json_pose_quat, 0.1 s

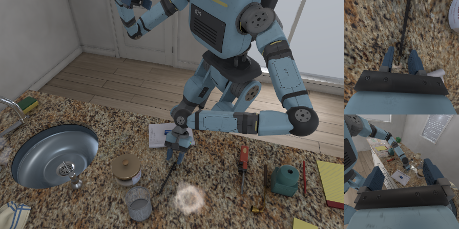R 448 -61 483, -15 99 -7, 91 17 38, 94. L 540 437 40, 38 30 -88, 62 -79 0, 36. Camera 820 933 834, -34 -64 -69, -88 47 0
{"right": {"position": [0.448, -0.061, 0.483], "rotation": [0.421, -0.359, -0.637, -0.536], "gripper": 0.094}, "left": {"position": [0.540, 0.437, 0.040], "rotation": [0.082, -0.915, -0.317, -0.235], "gripper": 0.036}}

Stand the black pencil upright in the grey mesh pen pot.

{"right": {"position": [0.447, -0.061, 0.483]}, "left": {"position": [0.545, 0.442, 0.026], "rotation": [0.082, -0.915, -0.317, -0.237]}}
